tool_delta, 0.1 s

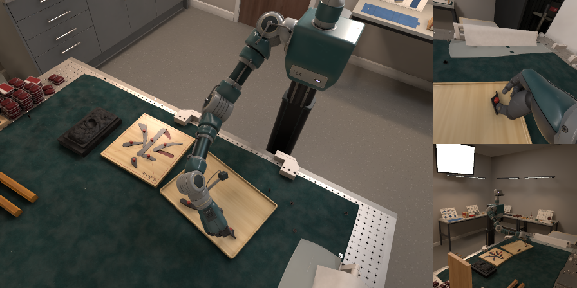R 100 954 385, 41 91 8, 35 -7 -93, 13, tips 15 27 125, 15 67 126, 6 44 74, -10 40 66, -21 39 59. Base. Camera 1811, 5 78 62, 100 -7 0

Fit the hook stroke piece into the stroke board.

R500500506500499499499t500500500i500500500m500500500r500500500l500500500 B500500500
